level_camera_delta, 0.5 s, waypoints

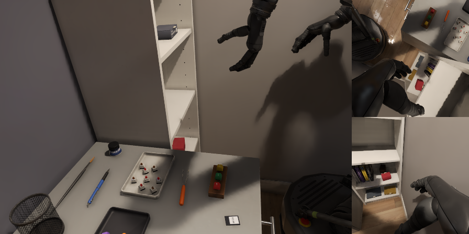R 482 288 894, -35 88 -31, -63 2 77, 96, tips 15 -12 123, 21 106 124, 4 106 125, -13 107 122, -28 104 102. L 142 222 736, -72 55 43, -32 -81 49, 81, tips 15 0 125, 21 -95 125, 4 -96 125, -12 -98 122, -28 -98 106. Camera 808, -5 51 86, 100 10 0

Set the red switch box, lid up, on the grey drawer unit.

R500500500500500500500 L509554548558448476504t500503500i500499500m500500500r500500500l500500500
